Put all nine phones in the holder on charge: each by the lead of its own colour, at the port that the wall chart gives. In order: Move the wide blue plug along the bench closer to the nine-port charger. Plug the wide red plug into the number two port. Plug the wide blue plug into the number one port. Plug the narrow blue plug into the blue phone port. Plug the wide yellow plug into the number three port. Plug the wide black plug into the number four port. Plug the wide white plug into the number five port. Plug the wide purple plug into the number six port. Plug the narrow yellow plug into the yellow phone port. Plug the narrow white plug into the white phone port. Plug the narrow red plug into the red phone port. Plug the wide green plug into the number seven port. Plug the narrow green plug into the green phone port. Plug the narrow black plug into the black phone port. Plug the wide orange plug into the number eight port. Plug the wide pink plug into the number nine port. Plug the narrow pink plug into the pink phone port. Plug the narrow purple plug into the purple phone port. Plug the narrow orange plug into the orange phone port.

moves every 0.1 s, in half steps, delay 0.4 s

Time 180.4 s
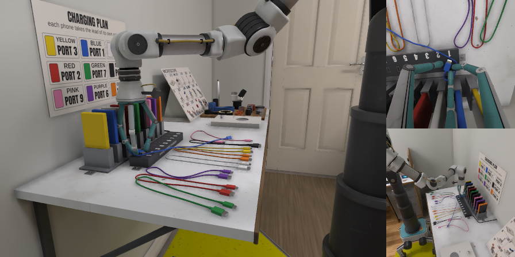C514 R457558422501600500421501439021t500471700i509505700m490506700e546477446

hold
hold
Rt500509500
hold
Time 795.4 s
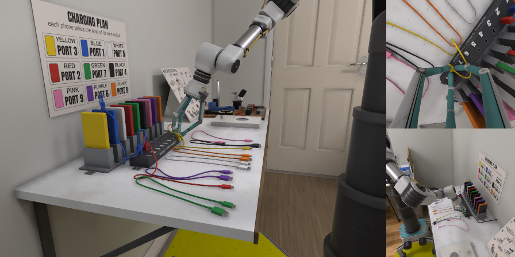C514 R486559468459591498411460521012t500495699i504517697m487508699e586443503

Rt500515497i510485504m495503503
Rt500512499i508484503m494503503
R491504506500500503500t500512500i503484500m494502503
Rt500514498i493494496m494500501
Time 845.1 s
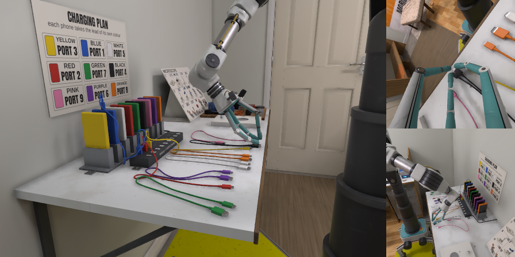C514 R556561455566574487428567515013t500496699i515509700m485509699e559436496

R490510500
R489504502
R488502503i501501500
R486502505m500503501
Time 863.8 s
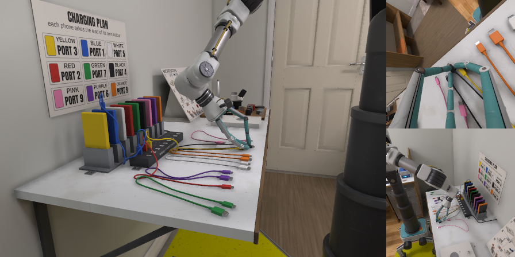C514 R545565455567574508426567492014t500496699i515509699m485509699e548442485

R503504502i498499502m500501501
Rm500501500
R506504502
R506504502i501502499
Ri503504498m499502499
Ri504504498
Ri504505499m498503500
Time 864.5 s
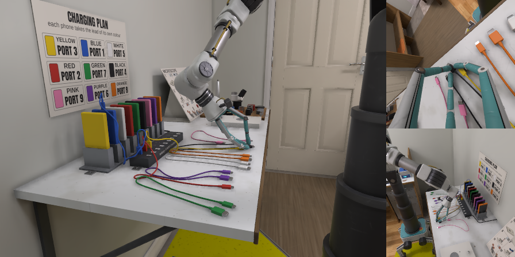C514 R545565455567574508426567492011t500496699i514507700m485508700e548442485

Ri504504501m498503502
Ri495498501m505498501
hold
Ri495498501m505498501
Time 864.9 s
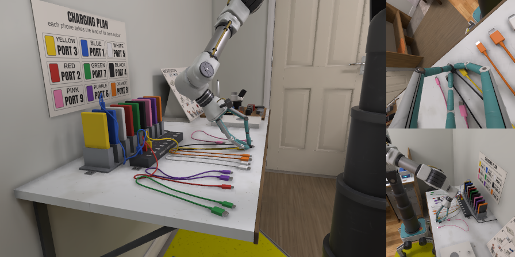C514 R545565455567574508426567492014t500496699i516510698m485509698e548442486

Ri495497501m505497501
Ri495497501m506497501
Ri494498501m508497499
Ri491498499m510498496
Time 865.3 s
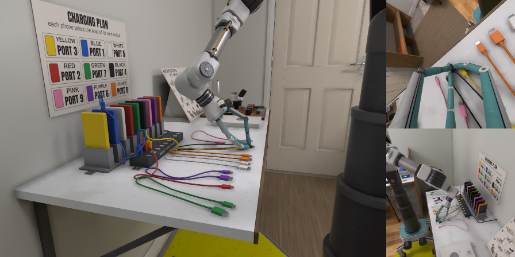C514 R545565455567574508426567492009t500496699i513508699m488507700e548442486

hold
hold
hold
R502496501
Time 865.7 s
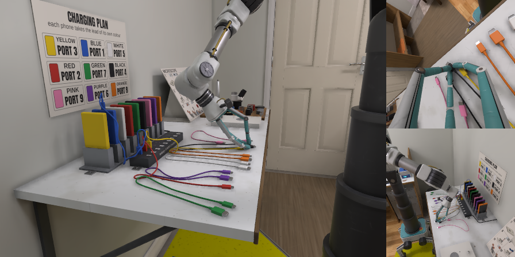C514 R545565455567574508426567492007t500496699i513505702m489504701e548442486

R500490500
R499484502
R497482500
R497482500
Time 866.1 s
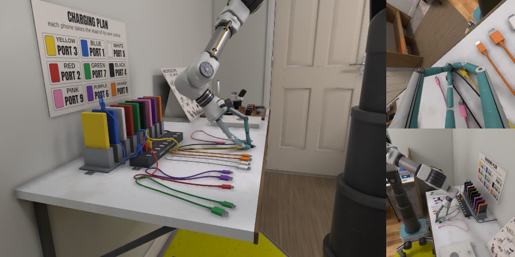C514 R545565455567574508426567492007t500496699i514505702m489504700e548442486

R497482500e493486500
Re491490498
hold
hold
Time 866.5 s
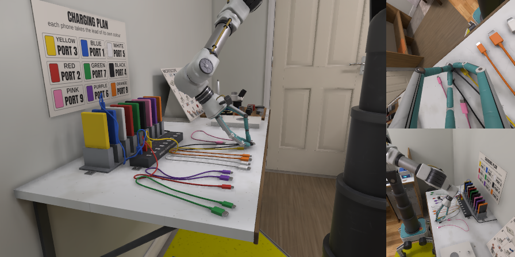C514 R544561455567574508426567492007t500496699i514505702m489504700e548440487

hold
hold
R495484506501502516500
R487466510502506531500
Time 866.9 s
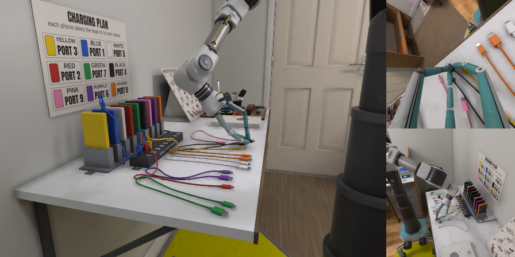C514 R544560455567574508426567492007t500496699i514505702m489504700e548439487

R479452514502510544500
R476454515502510547500
R471458516504510548500
R464466515504510548500
R458472516502510547500
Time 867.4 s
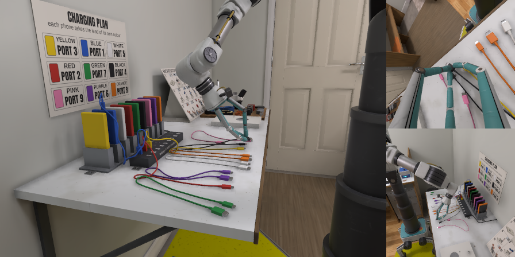C514 R540555457553585507415553495007t500496699i514505702m489504700e554433494

R452478517502510547500e560478530
R446484519502510547500
R442490521504510548500
R440494520504510548500
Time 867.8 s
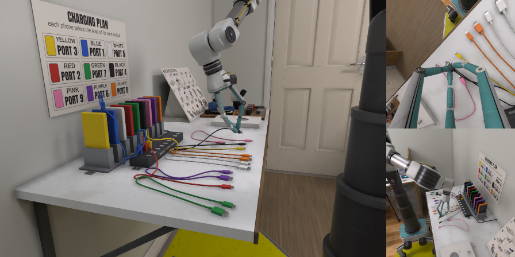C514 R533550459531595507405531501007t500496699i514505702m489504700e567426503

R440496520504510548500
R442500521504510548500
R443502520503510550500
R448508519503510550500
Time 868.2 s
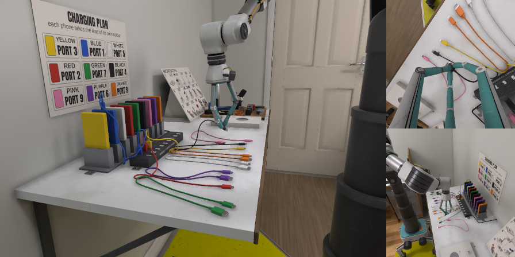C514 R520548463501600508400500508007t500496699i514505702m489504700e577424507

R452512517503510550500
R458520516504510548500
R464524515504510548500e528542493
R470532513504510548500
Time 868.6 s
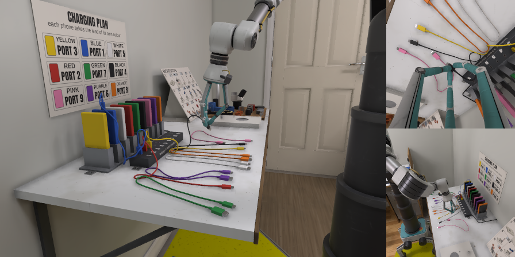C514 R508548467473596512405472514007t500496699i514505702m489504700e585428508

R473536510503508550500
R474540508504508548500
R474542508503506542500
R475542506502504531500
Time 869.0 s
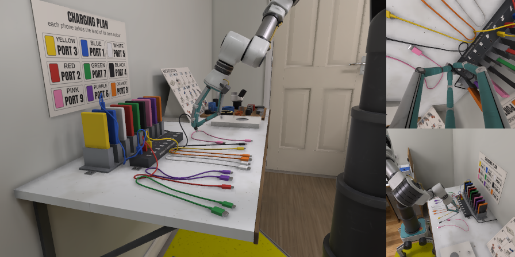C514 R499551470449585517417447519007t500496699i514505702m489504700e591435507

R478538506501502518500
R486526505
hold
R500504500
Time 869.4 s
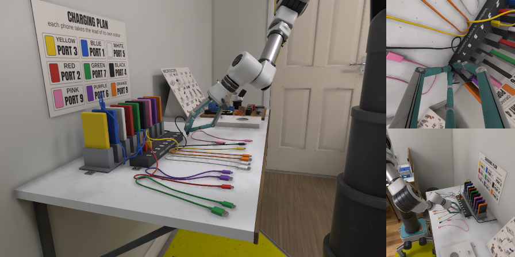C514 R494556471433572520431430520007t500496699i514505702m489504700e593446503

hold
hold
hold
Rt500495501i496501498m502502499
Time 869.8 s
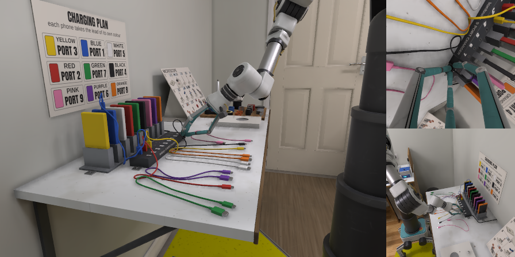C514 R492559472431569521434428520007t500496699i514505702m489504700e592449502

Ri495503498m503503498
Ri495505498m505504498
Ri492503497m507503497
Ri491500497m509501497
Ri488494496m511497497
hold
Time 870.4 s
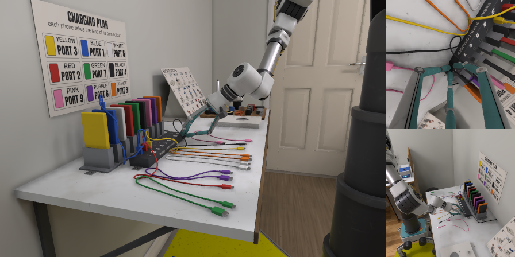C514 R492559472431569521434428520012t500491699i513508701m488507700e592449502

hold
hold
R497502500503500510500
R493504500505500516500e493518490
